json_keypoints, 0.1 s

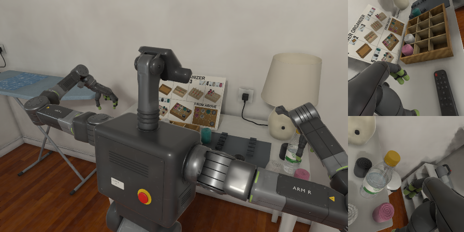R 435 -423 171, -1 0 -100, 86 -50 -1, 75, tips 15 2 125, 23 91 125, 6 93 125, -10 40 66, -21 39 59. L 375 545 167, 0 0 -100, -64 77 0, 61, tips 15 -9 125, 24 -85 126, 6 -85 126, -10 -40 66, -21 -39 60. Camera -417 -391 738, 74 47 -48, 52 -85 -4
{"right": {"points": [435.3, -423.4, 290.6, 393.4, -399.3, 170.9, 475.6, -447.0, 170.3], "thumb": [15.2, 1.9, 124.8], "index": [23.5, 90.8, 125.4], "middle": [6.2, 93.1, 125.3], "ring": [-9.7, 39.9, 66.1], "little": [-21.1, 38.8, 59.5]}, "left": {"points": [374.9, 545.5, 287.3, 349.3, 576.4, 167.1, 401.5, 514.0, 167.5], "thumb": [14.9, -8.5, 124.6], "index": [24.1, -84.8, 125.5], "middle": [6.4, -84.9, 125.5], "ring": [-9.7, -39.9, 66.0], "little": [-21.3, -39.2, 59.7]}}

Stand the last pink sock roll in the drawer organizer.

{"right": {"points": [442.4, -426.2, 258.5, 402.5, -402.9, 138.7, 481.4, -448.8, 138.2], "thumb": [15.2, 3.8, 124.8], "index": [23.5, 90.9, 125.4], "middle": [6.0, 91.9, 125.3], "ring": [-9.8, 39.9, 65.6], "little": [-21.2, 39.3, 59.1]}, "left": {"points": [374.8, 545.6, 287.3, 349.2, 576.6, 167.1, 401.6, 514.0, 167.5], "thumb": [15.0, -7.8, 124.6], "index": [24.1, -84.2, 125.5], "middle": [6.5, -84.7, 125.5], "ring": [-9.8, -39.9, 65.5], "little": [-21.3, -39.6, 59.0]}}
